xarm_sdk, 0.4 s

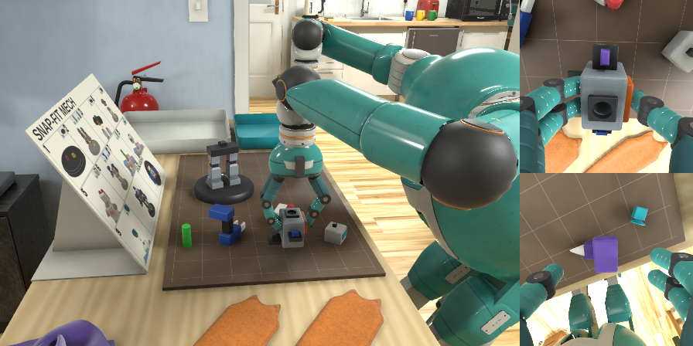R 372 -169 943, -1 0 -100, -27 -96 0, 82, tips 0 -50 145, 12 49 147, -12 48 147. L 433 233 909, 0 0 -100, -100 -7 0, 37, tips 0 28 145, 12 -27 147, -12 -27 147. Base. Camera 512 914 1302, -2 -91 -41, -100 2 1
right.set_servo_cartesian([372.2, -169.2, 943.0, -179.9, 0.4, -15.5])
right.set_gripper_position(551)
right.move_thumb(0.0, -50.2, 145.1)
right.move_index(11.5, 48.8, 146.6)
right.move_middle(-11.5, 48.4, 146.8)
left.set_servo_cartesian([432.9, 233.0, 909.3, -179.9, 0.1, -86.1])
left.set_gripper_position(252)
left.move_thumb(0.0, 27.7, 145.0)
left.move_index(11.5, -26.9, 146.6)
left.move_middle(-11.5, -26.8, 146.6)
base.move(0.0, 0.0, 0.0)

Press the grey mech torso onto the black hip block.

right.set_servo_cartesian([372.1, -169.2, 943.1, -179.9, 0.3, -15.5])
right.set_gripper_position(555)
right.move_thumb(0.0, -50.4, 145.1)
right.move_index(11.5, 48.7, 146.6)
right.move_middle(-11.5, 48.7, 146.8)
left.set_servo_cartesian([434.7, 228.7, 944.8, -180.1, 0.1, -76.6])
left.set_gripper_position(153)
left.move_thumb(0.0, -3.3, 131.6)
left.move_index(11.5, -2.4, 138.0)
left.move_middle(-11.5, 0.3, 136.7)
